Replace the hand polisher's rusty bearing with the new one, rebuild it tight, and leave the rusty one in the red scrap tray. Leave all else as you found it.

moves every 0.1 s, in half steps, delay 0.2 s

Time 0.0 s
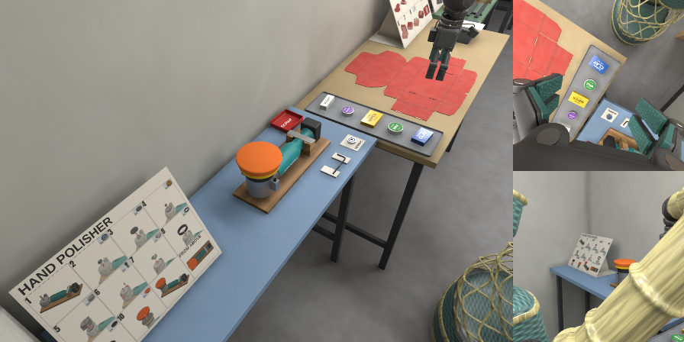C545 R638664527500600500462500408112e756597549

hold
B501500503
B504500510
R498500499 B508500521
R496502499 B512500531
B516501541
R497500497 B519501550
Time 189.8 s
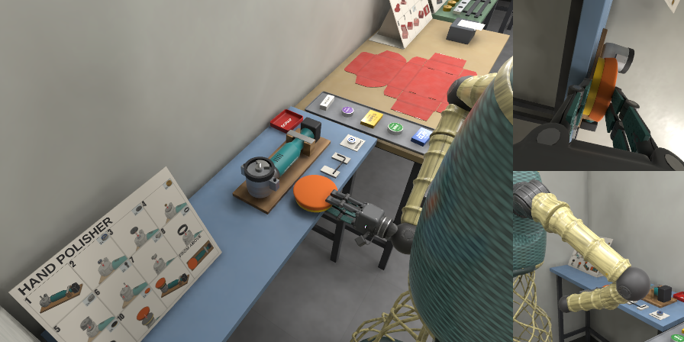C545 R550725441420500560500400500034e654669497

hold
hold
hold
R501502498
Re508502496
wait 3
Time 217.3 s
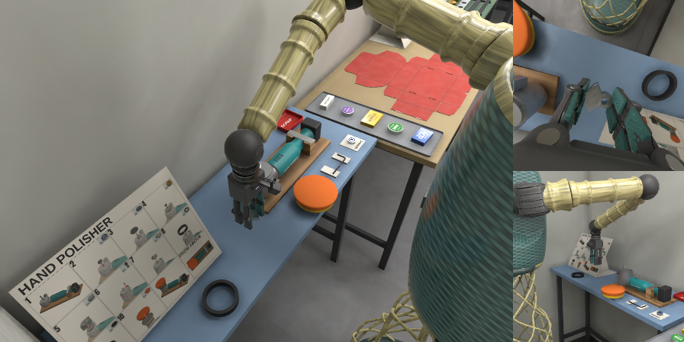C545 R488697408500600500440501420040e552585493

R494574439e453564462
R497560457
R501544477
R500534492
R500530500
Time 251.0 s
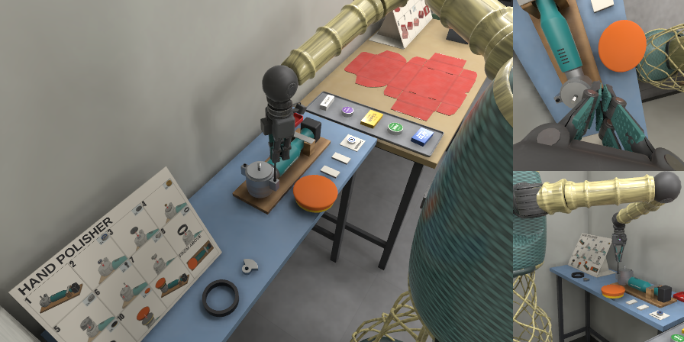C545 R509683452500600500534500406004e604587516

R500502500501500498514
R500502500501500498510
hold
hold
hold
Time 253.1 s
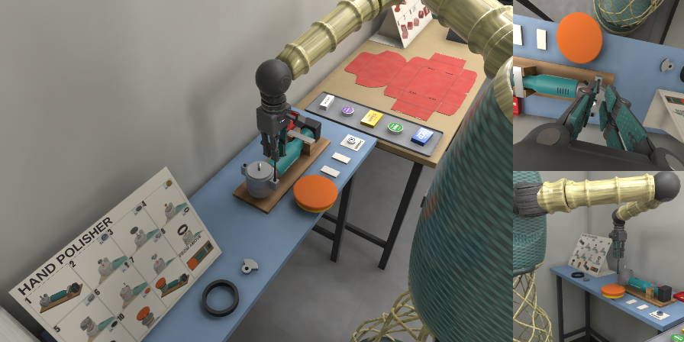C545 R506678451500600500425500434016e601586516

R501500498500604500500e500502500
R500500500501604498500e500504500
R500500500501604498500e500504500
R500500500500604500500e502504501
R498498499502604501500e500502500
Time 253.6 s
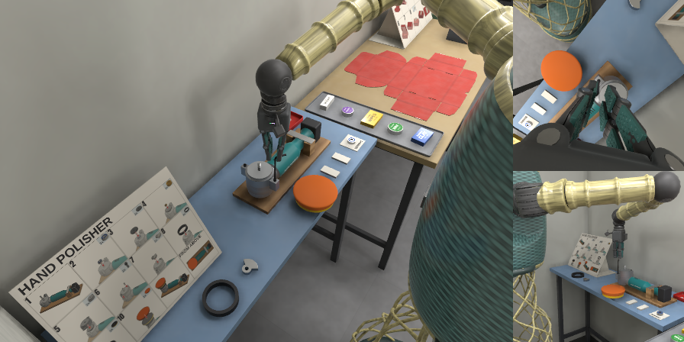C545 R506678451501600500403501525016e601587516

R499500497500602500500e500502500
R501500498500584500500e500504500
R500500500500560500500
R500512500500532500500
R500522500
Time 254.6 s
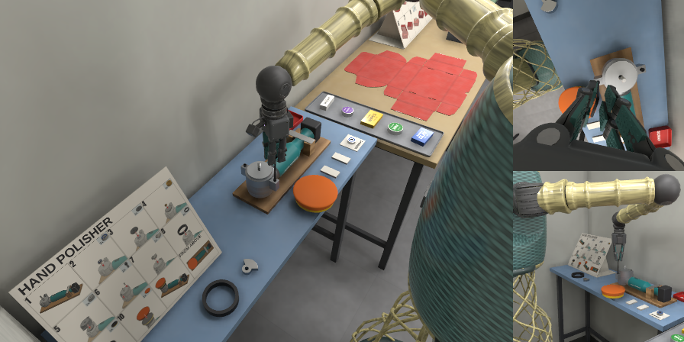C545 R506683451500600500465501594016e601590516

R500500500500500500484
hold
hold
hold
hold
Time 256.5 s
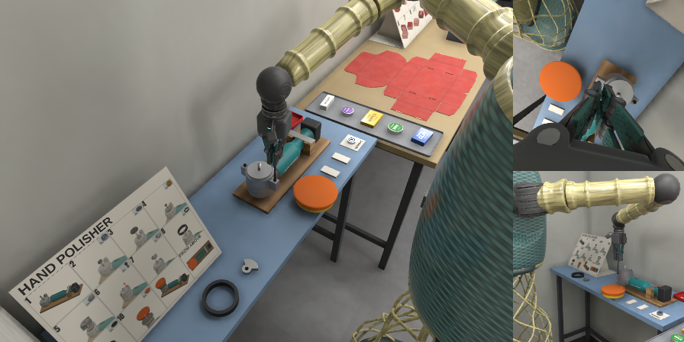C545 R506683451500600500406500533004e600589516

R499500497500416500500e496496499
R499500497500416500500e498496499
R498498499498418499500e500496500
R501498498500418500500e500498500
R501498498500416500500e500496500
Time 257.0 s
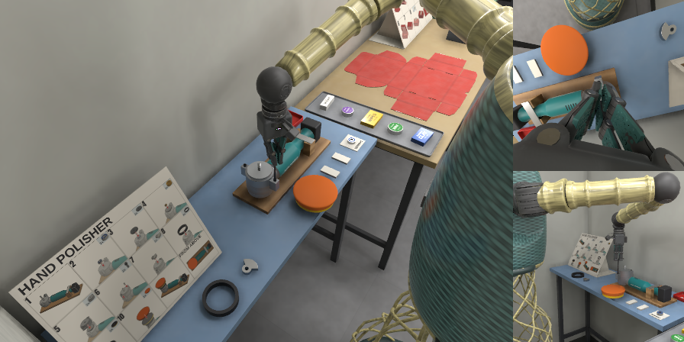C545 R506683451500600500410500456004e600588516

R501498498500416500500e500496500
R500498500501416498500e498496499
R500498500501416498500e498496499
R500498500500416500500
R501500498500420500500
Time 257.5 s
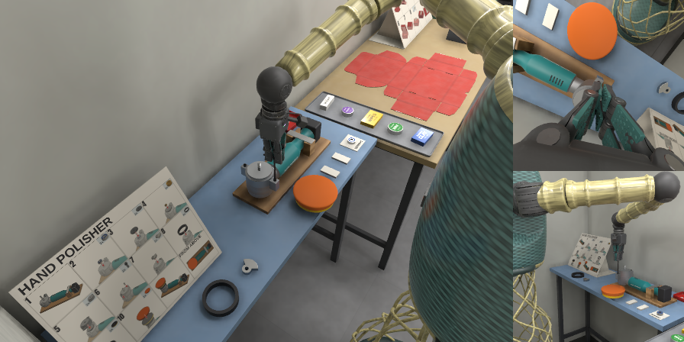C545 R506683451500600500467500406004e600587516

R501500498500434500500
R500500500500452500500
R500500500501474498500
hold
hold
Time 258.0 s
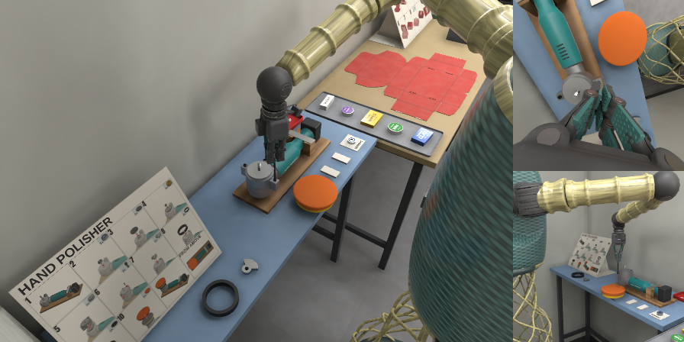C545 R506683451500600500531500405004e600585515

R500500500500500500514
R500500500500500500510
hold
hold
hold
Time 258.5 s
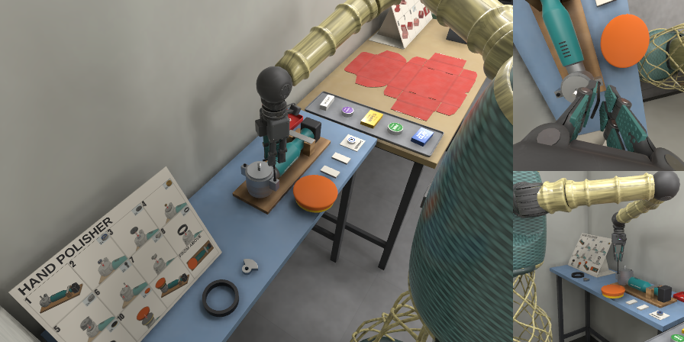C545 R506683451500600500535500406017e599585515

hold
R500498500
R500490500
R500482500e508498502
R498476499
R500478500500504500500
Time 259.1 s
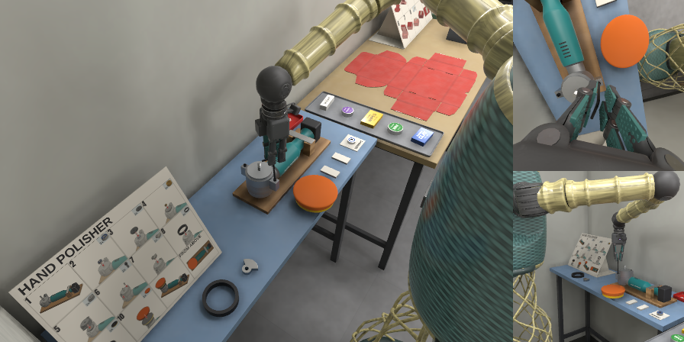C545 R506682451500600500535500406016e599585515

R501488498500522500500
R501496498500544500500
R501500498501572498500
R501500498501594498500e500504500
R501500498500604500500e502508501
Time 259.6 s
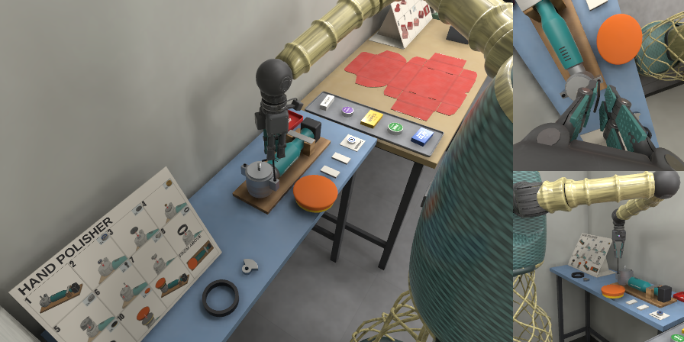C545 R506678451500600500519500402016e600583515

R500500500500604500500e504506501
R500498500500604500500e502500501
R501502498500606500500e500502500
R499500497500606500500e500502500
R498502499500604500500e500504500
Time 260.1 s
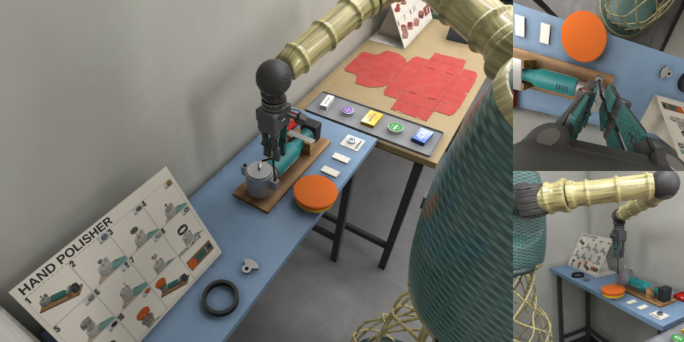C545 R506678451500600500432500426016e601584515

R500500500500604500500e500502500
R500498500500604500500
R501500498500604500500e500502500
R499500497500604500500e500506500
R498498499500606500500e500504500
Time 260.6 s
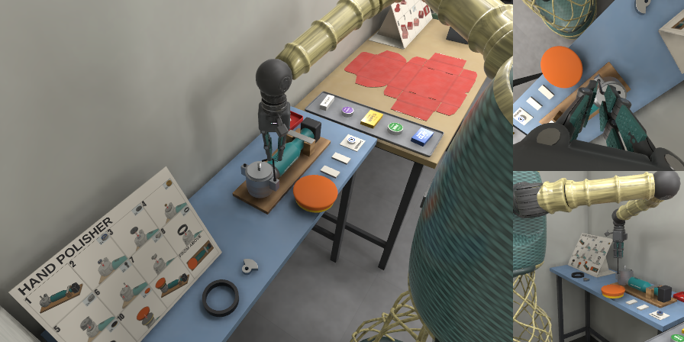C545 R506678451500600500401500516016e601584515

R499498502500602500500e500502500
R500500500500582500500e500502500
R501502498500560500500e498502499
R501512498501532498500e494508498
R501520498500510500500
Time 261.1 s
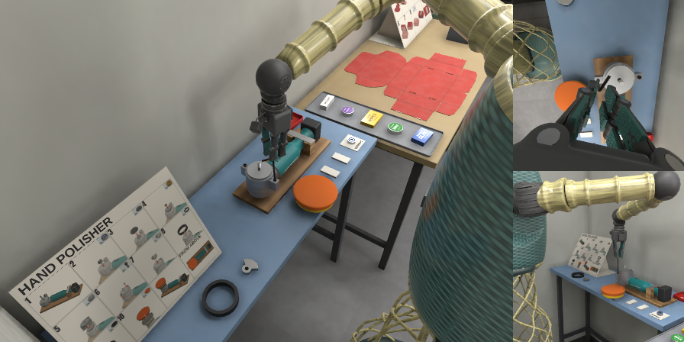C545 R506678451500600500452500588016e601585516

R501522498
R498514499
hold
R501502498
R501500498500500500484
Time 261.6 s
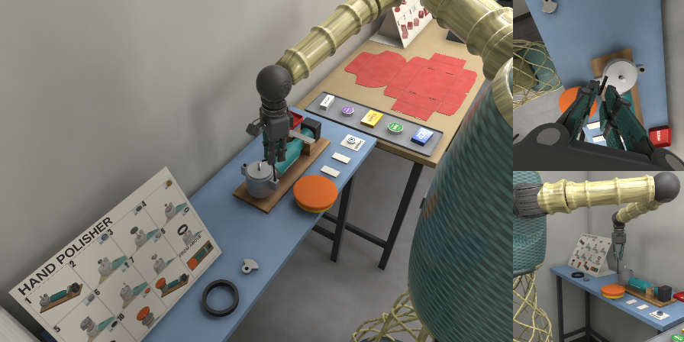C545 R506682451500600499465501594016e600587516

hold
hold
hold
hold
hold
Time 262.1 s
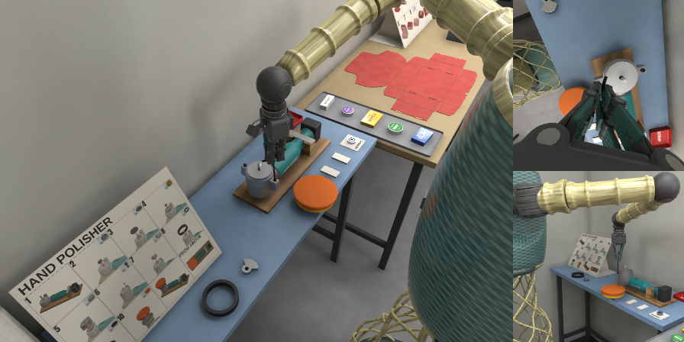C545 R506683451500600499465501594004e600587516

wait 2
R500500500500498500500
R500500500500482500500
R500498500500464500500
R500498500502442501500
R500498500502426501500e496498499
R500498500500418500500e498500499
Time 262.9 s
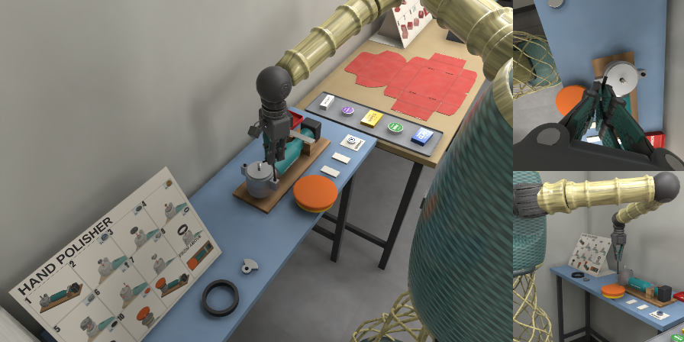C545 R506683451500600499453501588004e600587516

R500500500500416500500e498498499
R500500500500416500500e498498499
R500500500502416501500e498496499
R500500500503418499500e496496499
R500500500503418499500e496496499
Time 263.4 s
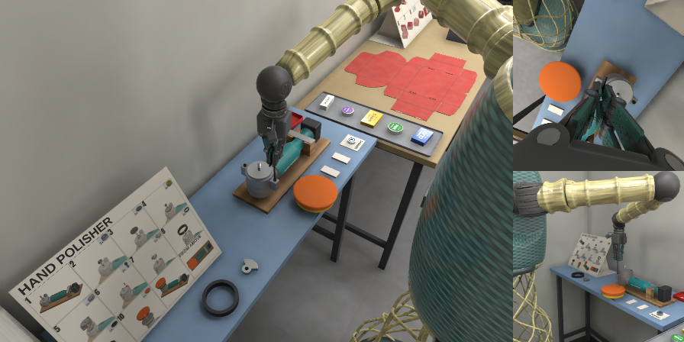C545 R506682451500600499406500533004e600586516

R500500500500416500500e498496499
R500500500500416500500e496494499
R501500498502416501500e496496499
R499500497502416501500e496498499
R498500499500416500500e498496499
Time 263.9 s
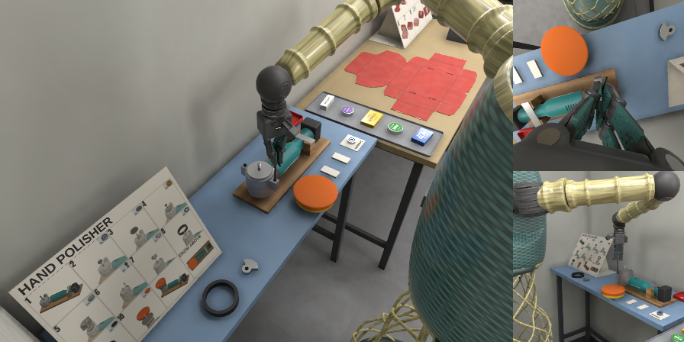C545 R506682451500600499410500457004e600585515

R498500499498416499500e500496500
R500500500500416500500e500498500
R501500498500416500500e498498499
R501500498500418500500e498496499
R501500498500420500500e500496500
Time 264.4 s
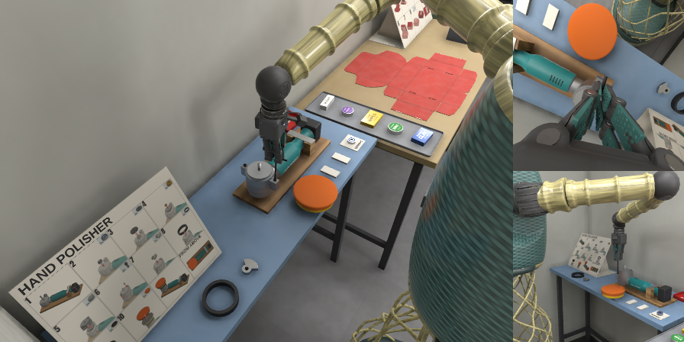C545 R506682451500600500467500405004e599585515

R501500498500434500500e500498500
R501500498500452500500e500500500
R500500500500474500500
hold
hold
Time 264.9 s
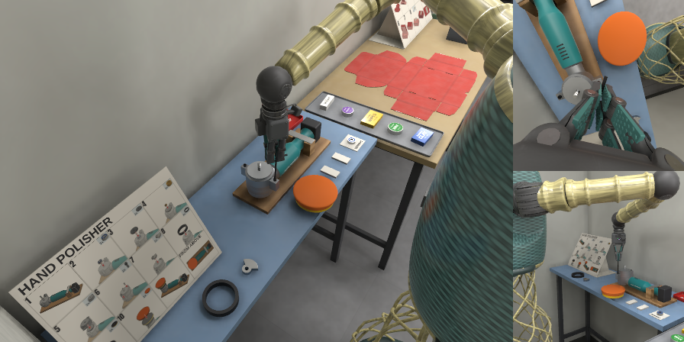C545 R506682451500600500531500405004e599584515

hold
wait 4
R500500500501500498514
R500500500501500498510
hold
hold
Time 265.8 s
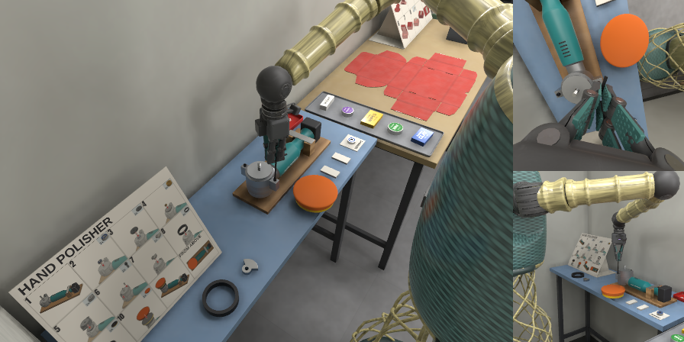C545 R506682451500600500534500406010e599584515

hold
hold
R501496498
R500486500
R500480500
R499478497
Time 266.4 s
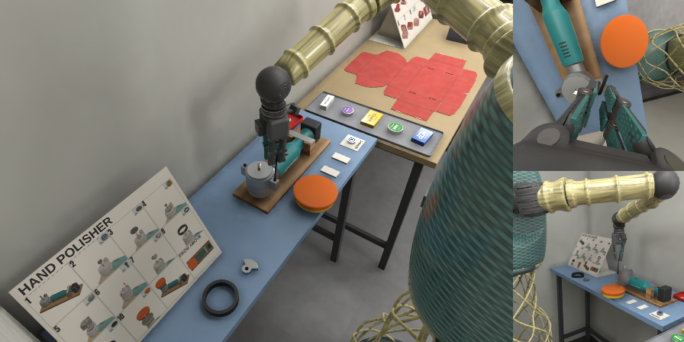C545 R506682451501600500534500406016e599584515

R499484497500512500500
R498492499500532500500
R499498502500558500500
R500498500500584500500e502504501
R500498500500600500500e502506501
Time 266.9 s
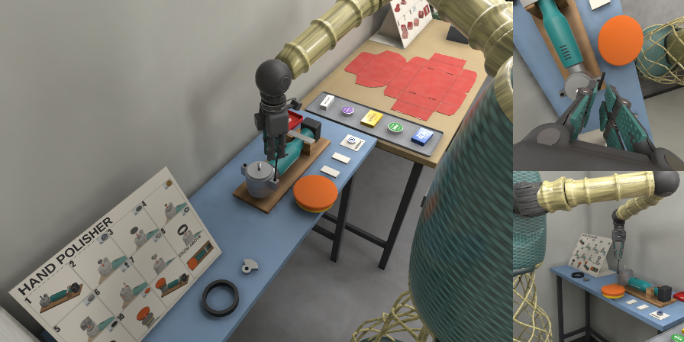C545 R506678451500600500524500403016e600581515

R500500500500604500500e502504501
R500500500502604501500e500502500
R501500498500602500500e499502497
R499500497500600500500e498500499
R501500498500602500500e498502499
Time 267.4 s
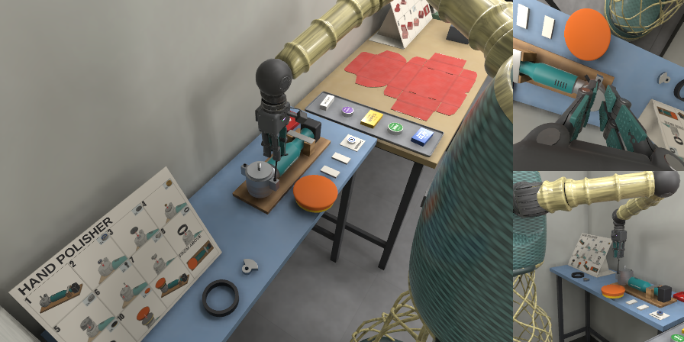C545 R506678451500600500440500420016e600582515

R501498498500604500500
R501500498500602500500
R499498497500600500500e498504499
R499500497501602498500e499508502
R500502500500604500500
